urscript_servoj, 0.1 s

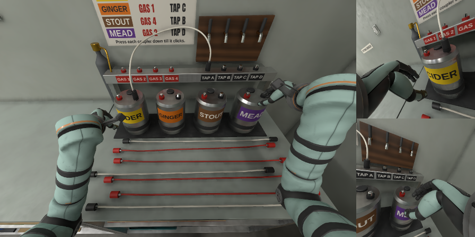R joints 50 24 13 129 65 -145 109, 566 -299 267, 49 29 -82, 74 -64 21, 34, tips 13 16 104, 18 63 106, 4 63 105. L joints 38 20 -4 132 44 -137 112, 546 227 181, 44 -14 -89, -70 -67 -24, 34, tips 13 -16 105, 18 -63 105, 3 -62 105. Torso joints 175. Base. Head 0 32. Camera 215 -20 533, 70 1 -71, 0 -100 -1
servoj([0.8696, 0.4170, 0.2322, 2.2581, 1.1347, -2.5228, 1.9064]) # right
rq_move(146) # right
set_thumb([0.013, 0.016, 0.104]) # right
set_index([0.018, 0.063, 0.106]) # right
set_middle([0.004, 0.063, 0.105]) # right
servoj([0.6619, 0.3560, -0.0713, 2.3119, 0.7611, -2.3966, 1.9474]) # left
rq_move(148) # left
set_thumb([0.013, -0.016, 0.105]) # left
set_index([0.018, -0.063, 0.105]) # left
set_middle([0.003, -0.062, 0.105]) # left
set_torso([0.175])
set_base([0.000, 0.000, 0.0000])
set_head([-0.0009, 0.5575])

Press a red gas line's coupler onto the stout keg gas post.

servoj([0.8245, 0.4825, 0.2393, 2.2519, 1.1976, -2.5029, 1.8446]) # right
set_thumb([0.013, 0.015, 0.104]) # right
servoj([0.6630, 0.3852, -0.0770, 2.3040, 0.8259, -2.4351, 1.9159]) # left
rq_move(147) # left
set_base([0.000, 0.000, -0.0003])
